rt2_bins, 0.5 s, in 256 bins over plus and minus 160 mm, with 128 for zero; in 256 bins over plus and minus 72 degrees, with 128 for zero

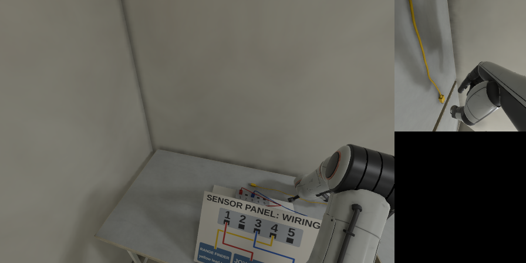R 656 -371 70, -7 -81 -59, 100 -8 0, 23, tips 21 35 176, 22 98 178, 9 62 106, -14 57 94, -30 56 85. Base. Camera 27 177 815, 79 19 -58, 24 -97 0

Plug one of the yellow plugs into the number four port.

0 128 121 96 127 129 128 235 128 131 128 128 123 128 128 128 128 128 128 128 128 128 128 128 128 128
